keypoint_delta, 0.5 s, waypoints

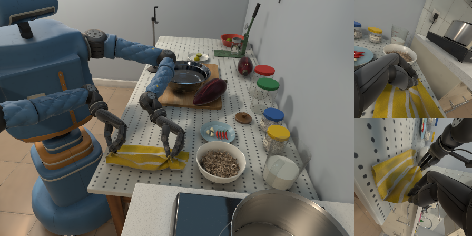R -204 567 558, 1 54 -84, 100 1 2, 0, tips 15 41 124, 24 51 125, 6 51 125, -13 48 121. L -4 569 543, -6 55 -83, -100 3 9, 0, tips 16 -38 124, 24 -52 125, 6 -50 125, -13 -47 121. Camera 647, 2 61 79, 100 -3 0

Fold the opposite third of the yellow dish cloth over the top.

R500514523501475486501476486t506531485i498479490m500489494r500500500 L500515523500473486500473486t504469485i499517492m500510494r500500500
